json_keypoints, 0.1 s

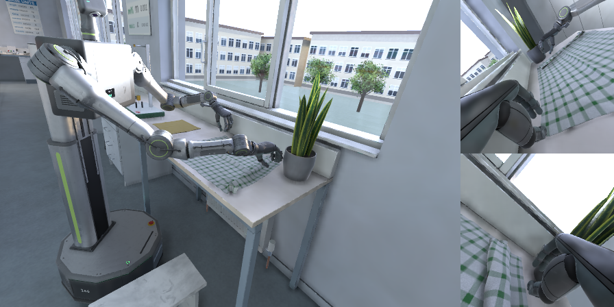R 898 15 904, 46 27 -84, 63 57 53, 30, tips 18 32 148, 25 79 149, 5 80 149, -15 80 145, -33 82 130. L 610 447 907, 17 -12 -98, -80 56 -21, 24, tips 18 -35 148, 25 -77 149, 5 -77 149, -15 -77 145, -32 -80 130. Camera 738 -1000 1380, -4 91 -41, 99 8 9
{"right": {"points": [842.6, -17.0, 1005.2, 882.3, 1.3, 890.7, 913.8, 29.6, 917.0], "thumb": [17.5, 32.0, 147.8], "index": [24.8, 79.4, 149.4], "middle": [4.8, 79.7, 149.0], "ring": [-15.0, 80.3, 144.9], "little": [-33.1, 82.2, 129.6]}, "left": {"points": [589.9, 461.4, 1024.5, 592.5, 459.6, 902.5, 628.0, 434.8, 911.6], "thumb": [17.7, -34.6, 148.1], "index": [25.1, -76.5, 149.2], "middle": [5.2, -77.0, 148.8], "ring": [-14.9, -77.1, 144.8], "little": [-32.5, -79.6, 130.2]}}

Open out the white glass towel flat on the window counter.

{"right": {"points": [840.8, -13.9, 994.6, 880.5, 4.4, 880.2, 911.8, 32.5, 906.3], "thumb": [17.7, 31.9, 147.8], "middle": [4.8, 79.3, 149.1], "ring": [-15.0, 80.1, 145.2], "little": [-33.1, 82.3, 129.6]}, "left": {"points": [600.1, 451.6, 1008.0, 602.6, 449.8, 886.0, 638.1, 425.0, 895.2], "thumb": [18.0, -34.9, 147.6], "little": [-33.2, -79.1, 130.0]}}
